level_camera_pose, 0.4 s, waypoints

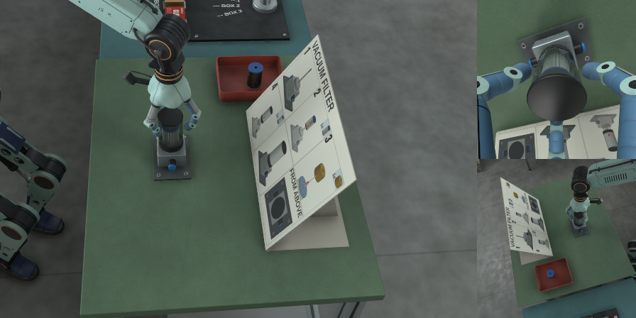R -89 1066 932, 0 100 1, 68 0 74, 64, tips 0 -40 146, 35 20 147, -35 20 146. Camera 1201, 5 79 61, 100 -6 0
R478767483500600501568500574064t500500500i500500500m500500500

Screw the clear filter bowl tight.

R478767483500600501485499599064m501499500
